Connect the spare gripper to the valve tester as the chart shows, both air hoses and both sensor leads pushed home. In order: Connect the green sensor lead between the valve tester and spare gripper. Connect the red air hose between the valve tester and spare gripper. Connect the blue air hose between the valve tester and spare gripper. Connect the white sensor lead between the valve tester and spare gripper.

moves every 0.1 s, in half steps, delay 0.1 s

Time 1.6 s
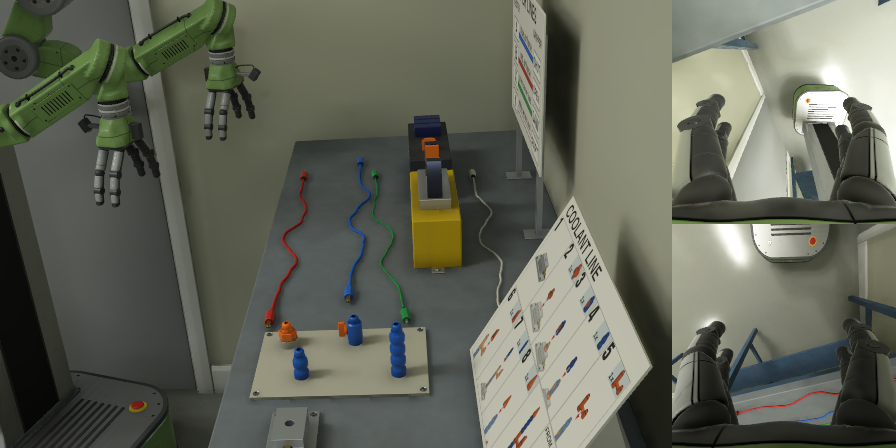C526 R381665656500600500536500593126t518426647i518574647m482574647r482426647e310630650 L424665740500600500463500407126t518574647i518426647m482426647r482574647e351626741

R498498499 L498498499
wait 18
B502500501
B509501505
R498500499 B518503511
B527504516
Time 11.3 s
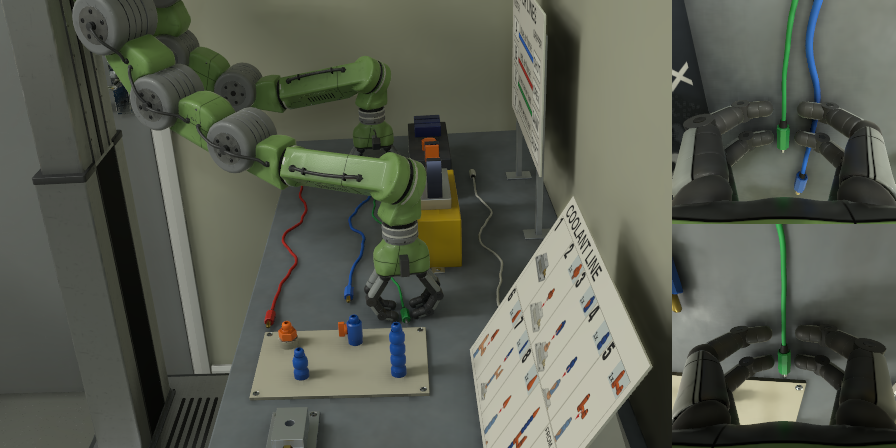C526 R513700572500600500600500506019t518483630i518518630m482518630r482482630e447629612 L507700720499600500400499496020t518519631i518483631m482483631r482519631e432642737

Rt500502500i500496500m500495500r500505500 Lt500497500i500505500m500505500r500495500
Rt500503500i500496500m500495500r500505500 Lt500496500i500505500m500505500r500495500
Rt500503500i500496500m500498500r500500501 Lt500496500i500505500m500505500r500495500
Rt500504500i500496500m500501500r500499500 Lt500496500i500505500m500501500r500497500
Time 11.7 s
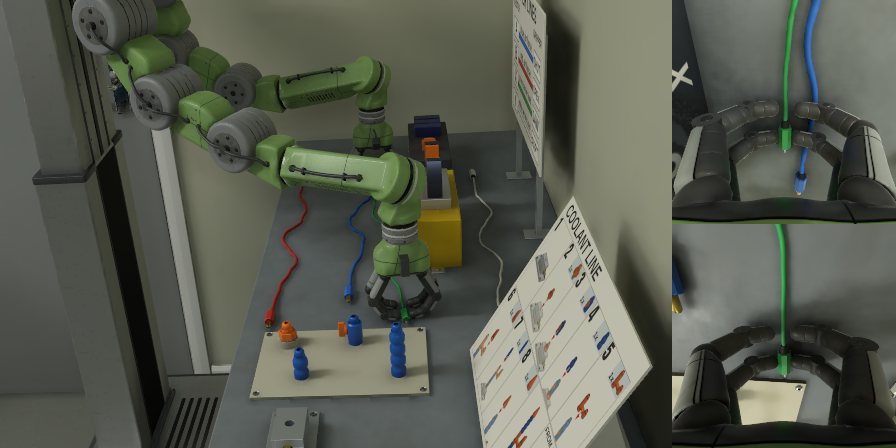C526 R513700572500600500600500506012t518485630i518513630m482513631r482486631e447629612 L507700720499600500400499496012t518516631i518488631m482488631r482516631e432642737

Rt500504501i500496501m500501500 Lt500496500i500505500r500500499
Rt500504501i500496501 Lt500496500i500505500
Rt500504500i500495500 Lt500495499i500505499
Rt500504500i500495500 Li500506499
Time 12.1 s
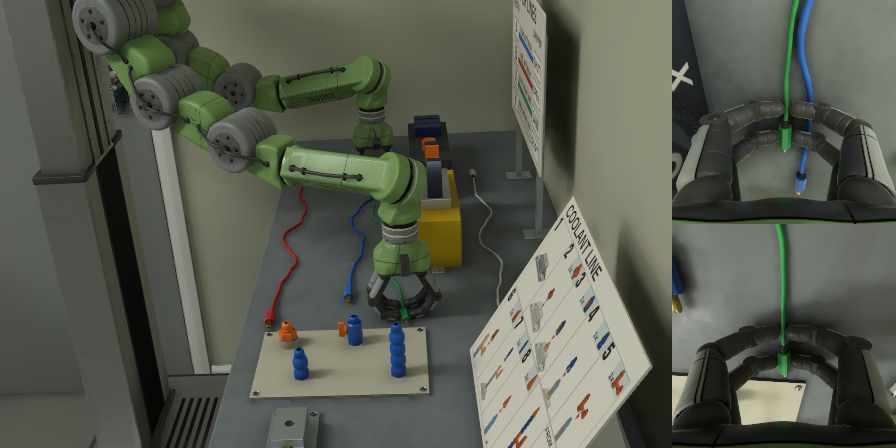C526 R513700572500600500600500506002t518490631i518509631m482514631r482485631e447629612 L507700720499600500400499496002t518512631i518494631m482488631r482516630e432642737

Rt500504500i500495500 Lt500500499
R498500501t500504500i500494500 Lt500498498i500504497m500505497r500497498
Rt500500499i500498499m500499500 Lt500491494i500512491m500514492r500488494
Rt500506495i500490493m500490495r500509495 Lt500485491i500519485m500521486r500480488
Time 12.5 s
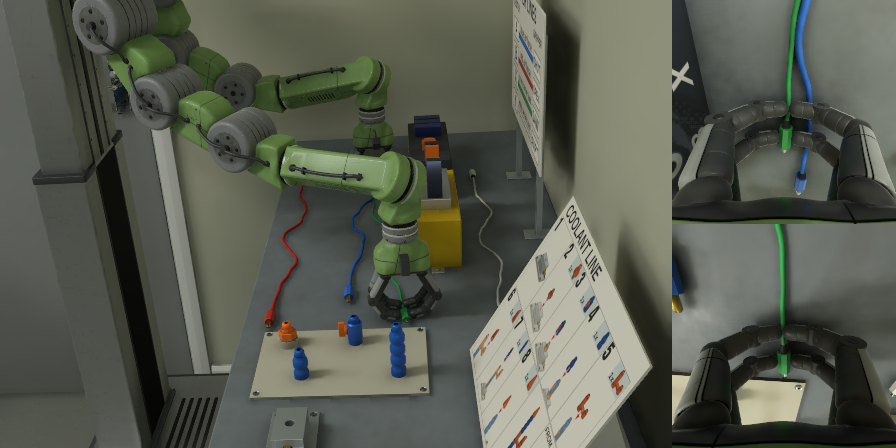C526 R513699573500600500600500506000t518491632i518507632m482514631r482485631e447629612 L507700720499600500400499496000t518512630i518496630m482490630r482515629e432642737

Rt500512491i500482487m500482490r500518490 Lt500484490i500521483m500522485r500478487
Rt500516488i500477482m500477484r500523485 L498502501
Rt500515489m500479486
hold
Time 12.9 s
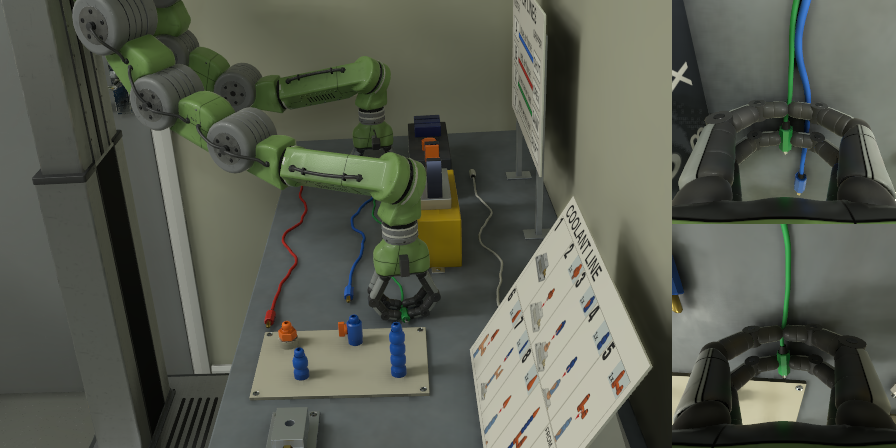C526 R513700572500600500600500506000t518493630i518506630m482511629r482488629e447629612 L506700720499600500400499496000t519510630i518497630m482491629r482514629e431642737

Rr500521487 Li500521484r500479488
Ri500478484
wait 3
R497496503
hold
hold
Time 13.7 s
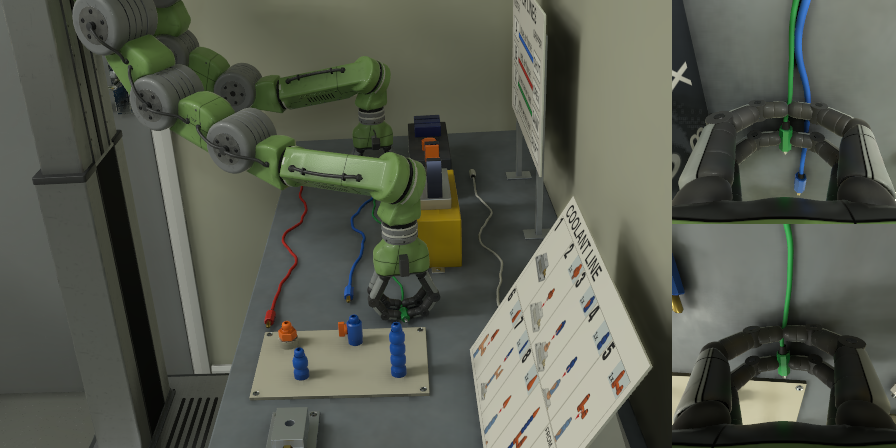C526 R513700573500600500600500506000t518493630i518506630m482511629r482488629e447630612 L506700720499600500400499496000t519510630i518497630m482491629r482514629e431642737

hold
R489472509500494500500 L492480500501508498500
R476446518500486500500 L486460498501520498500
R458434544500476500500 L483454495498534499500t500485490
R442436570500468500500 L482466490498544499500
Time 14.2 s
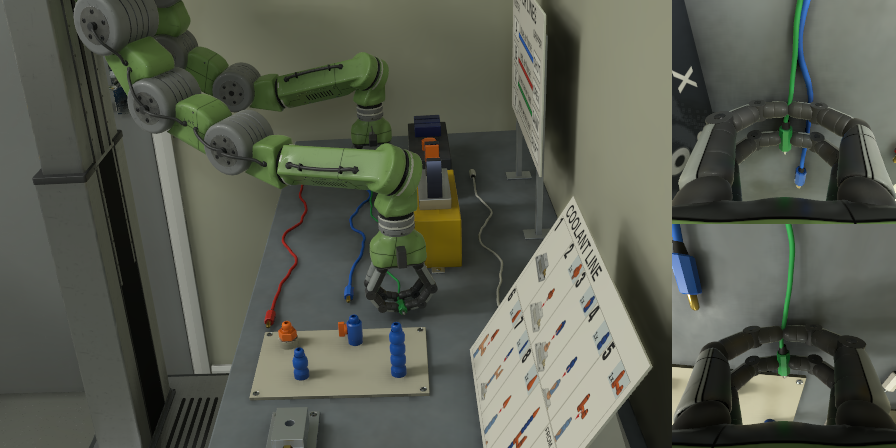C526 R509692576501600500599500515000t518493630i518506630m482511629r482488629e441632616 L505694719500600500400500510000t519510630i518497630m482491629r482514629e429641737

R435444591499462502500 L484476489500550500500
R440454603501458502500 L487482488500552500500e502504494
R454470612501454502500 L491486487500552500500e504508495
R468484616501452502500e459510554 L491488487500552500500
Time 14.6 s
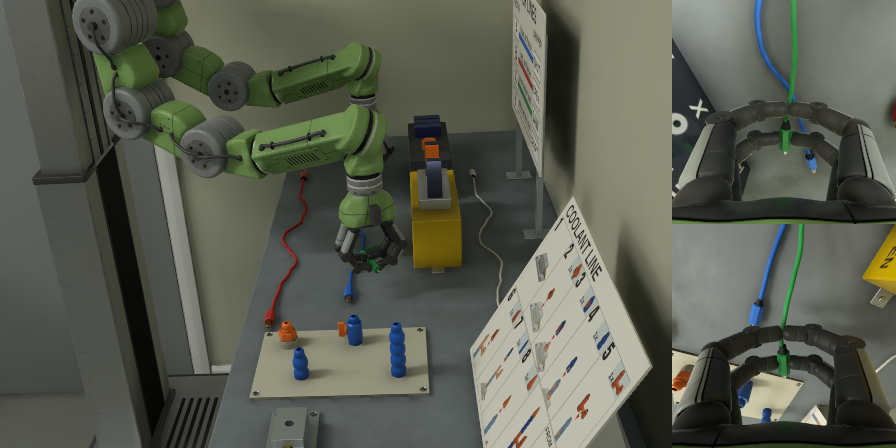C526 R497682597502600499590499543000t518493630i518506630m482511629r482488629e428636629 L502690717500600500411501545000t519509630i518497630m482491629r482514629e428642736

R479494619501452504500 L491490487500552500500
R487500621501450504500 L491490487500552500500
R494504619501450502500 L493490488500550500500
R498508620502450501500 L495490490500550500500
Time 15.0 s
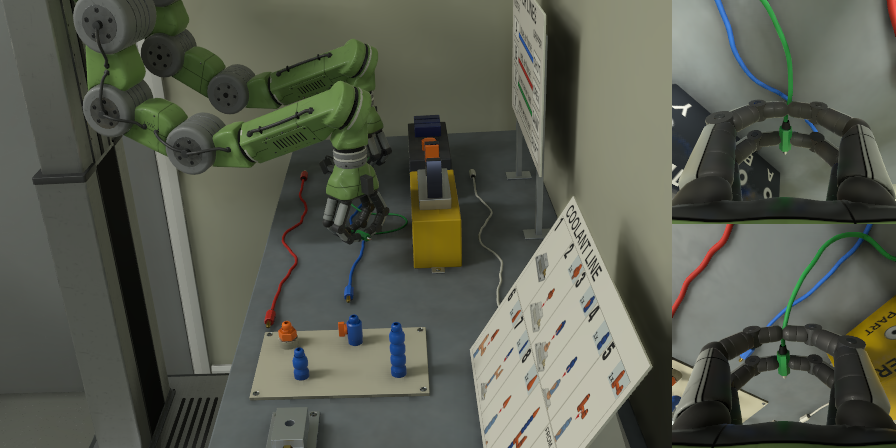C526 R494682621500600499570501572000t518493630i518506630m482511629r482488629e421638639 L501688714500600499434501575000t519509630i518497630m482491629r482514629e428642735

R503508618502450501500 L497490491500550500500
R507510617502450501500 L499492489499552502500
R514512615501450502500 L503492488499552502500
R521512611501452502500 L509494490500550500500
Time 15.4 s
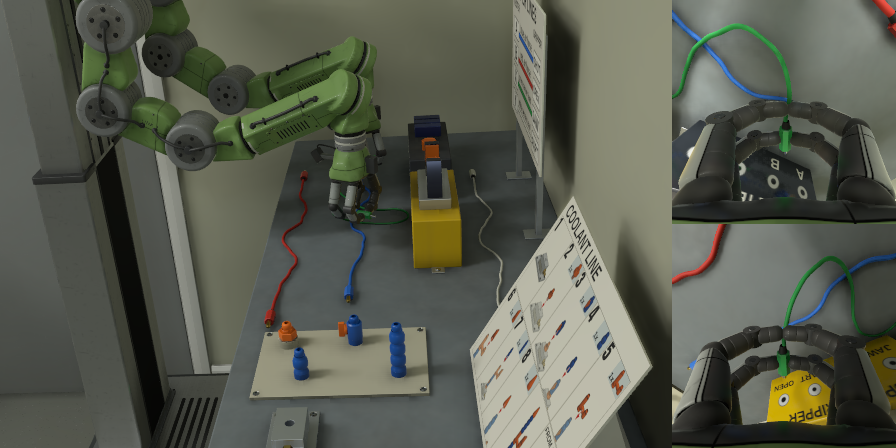C526 R495684642500600499544501590000t518493630i518506630m482511629r482488629e421639645 L501686712500600500461500592000t519509630i518497630m482491629r482514629e430642734

R532510595502456501500 L519498491500550500500
R539510578504462501500 L528500490499548502500m500522485r500478487
R535508556503470503500 L529502492499540502500
R528504538501478502500 L526504495499530502500
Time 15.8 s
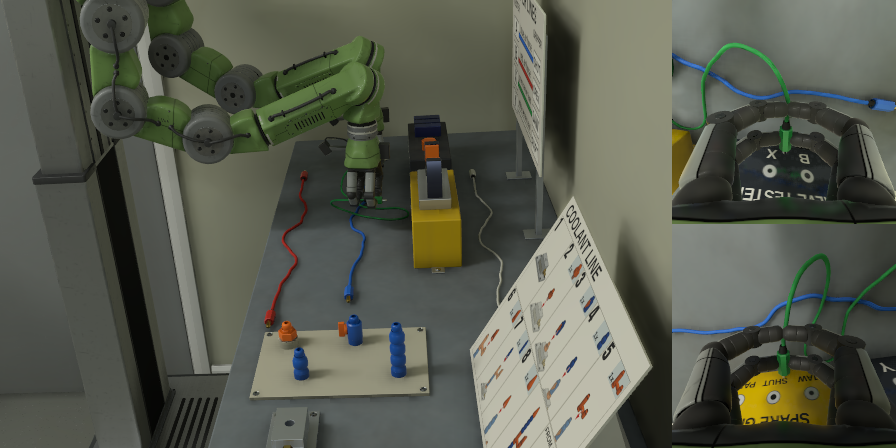C526 R503686662497600499513501599000t518493630i518506630m482511629r482488629e430637651 L506686710498600500499500600000t519509630i518497629m482491629r482514629e436641732

R518500518 L520502497499516502500
R511498505 L511500497
L502498499501500498500
hold
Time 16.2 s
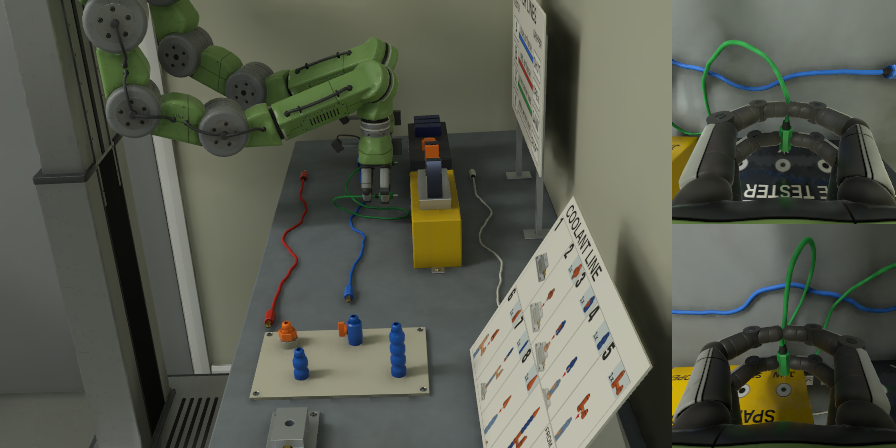C526 R506687664497600499509501600000t518493630i518506630m482511629r482488629e433636652 L510687709497600500506501600000t519509630i518497629m482491629r482514629e439640731

R498498499 L498498501
hold
hold
hold
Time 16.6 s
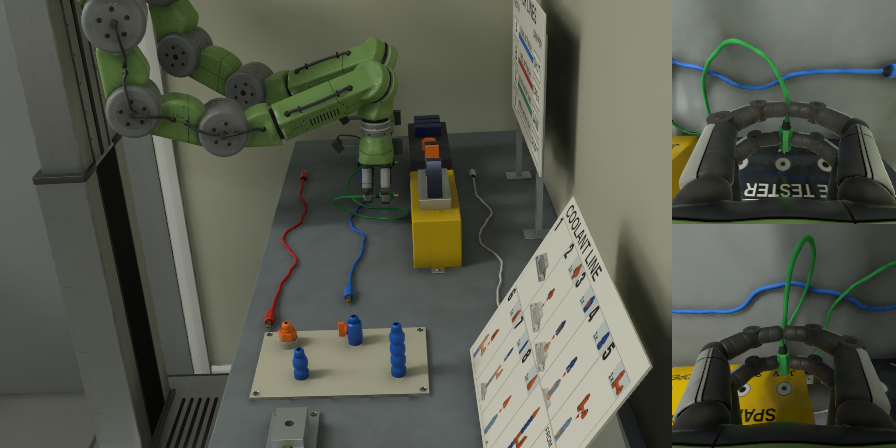C526 R506687664497600500509501600000t518493630i518506630m482511629r482488629e433636652 L510687709497600500506500600000t519509630i518497629m482491629r482514629e439641731

L498498499
L499498498
R498500499
hold
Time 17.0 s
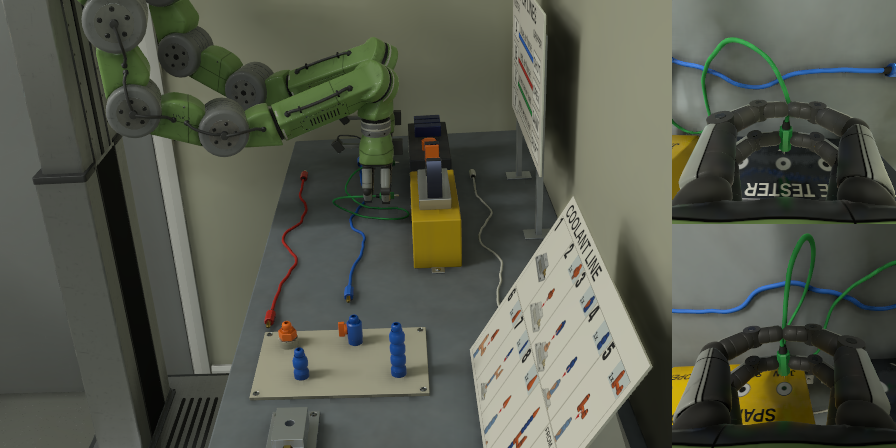C526 R506687664497600500509501600000t518493630i518506630m482511629r482488629e433636652 L510687709498600500506500600000t519509630i518497629m482491629r482514629e439640731

R498498499
hold
hold
hold
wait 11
